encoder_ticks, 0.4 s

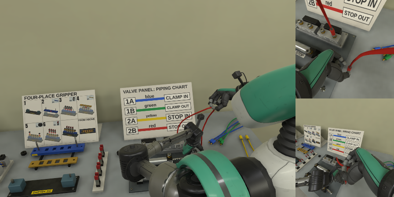R joints 36 30 -12 123 51 -87 60, 486 -99 1156, 6 66 -74, 100 -9 1, 0, tips 17 36 107, 19 52 108, 7 44 66, -10 42 59, -22 41 53. L joints 75 22 -92 89 56 -64 117, 499 -62 903, -14 -57 -81, -78 -44 44, 13, tips 15 -27 125, 15 -67 126, 6 -43 74, -10 -40 66, -22 -39 59. Torso joints 325. Base. Camera -272 415 1673, 85 -26 -45, -32 -95 -6
2459,2394,1906,3453,2627,1061,2731,0,17,36,107,19,52,108,7,44,66,-10,42,59,-22,41,53,2899,2299,1004,3065,2685,1317,3380,13,15,-27,125,15,-67,126,6,-43,74,-10,-40,66,-22,-39,59,325,0,0,2048

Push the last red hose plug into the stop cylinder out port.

2459,2393,1906,3453,2627,1062,2731,0,18,41,104,20,48,106,7,44,65,-10,42,58,-21,41,53,2882,2276,997,3042,2665,1328,3391,13,15,-27,125,15,-66,126,6,-43,74,-10,-40,66,-21,-39,59,325,0,0,2048
